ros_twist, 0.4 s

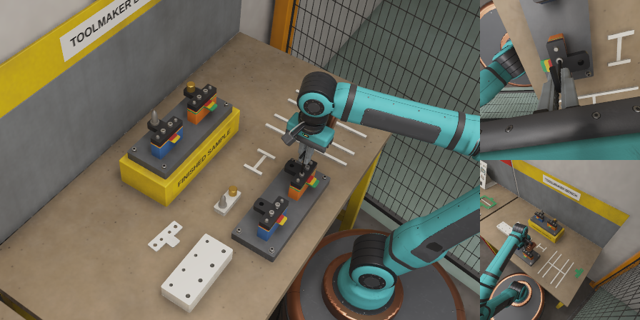R 332 39 166, -1 -1 -100, 99 -15 -1, 6. Camera 147 1043 1292, 22 -62 -76, -91 -41 7

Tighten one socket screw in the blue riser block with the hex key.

twist: {linear: {x: -0.001, y: 0.001, z: 0.001}, angular: {x: -0.02, y: -0.01, z: 0.00}}
gripper: {position: 0.000}
